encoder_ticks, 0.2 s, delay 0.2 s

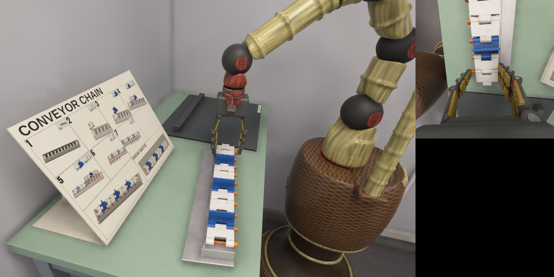R joints -32 -9 43 92 0 54 108, 437 254 66, -1 -1 -100, 97 23 -1, 68. Torso joints 100. Camera 310 915 485, 24 -83 -51, -95 -32 6
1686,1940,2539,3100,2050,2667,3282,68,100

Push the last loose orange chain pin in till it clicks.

1686,1939,2540,3100,2049,2662,3282,55,100
